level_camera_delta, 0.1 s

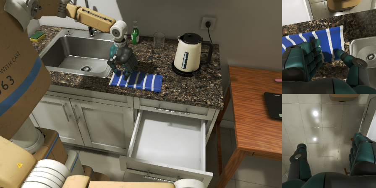R 103 752 167, 0 100 0, 20 0 98, 156, tips 0 -96 181, 43 93 184, 14 93 184, -14 93 184, -43 93 184. L -110 821 1015, 0 100 -1, -94 0 34, 52, tips 0 41 180, 43 -38 183, 14 -38 183, -14 -38 183, -43 -38 183. Camera 1784, 0 71 71, 100 0 0

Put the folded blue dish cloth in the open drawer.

R500500500500500500500 L492517500500485500501t500500500i500500500m500500500r500500500l500500500
